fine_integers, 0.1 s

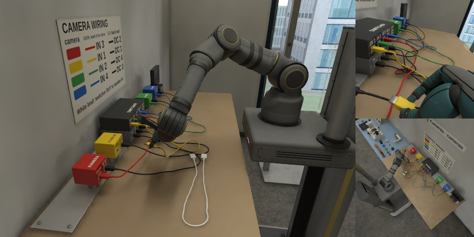R 492 176 89, 55 -15 -82, -25 -97 1, 5, tips 13 27 104, 13 50 106, 6 38 52. Base. Camera 313 860 495, 13 -90 -41, -99 -14 1
49200,17637,8930,29016,-3634,9075,487,1296,2683,10403,1303,5017,10574,576,3843,5220,0,0,0

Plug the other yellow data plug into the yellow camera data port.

51022,18758,8681,29813,-899,9433,0,1396,4083,10003,1503,3617,10074,574,3848,5216,-2,8,0
